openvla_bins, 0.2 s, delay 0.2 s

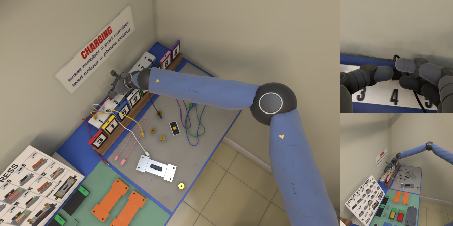R -274 -131 1115, -56 1 83, 51 -79 35, 5, tips 0 -16 158, 15 8 160, -15 16 160. Base. Camera 1880, 1 -35 -94

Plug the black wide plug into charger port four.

128 128 128 128 128 128 0 128 128 128 128 128 128 128 128 128 128 128 128
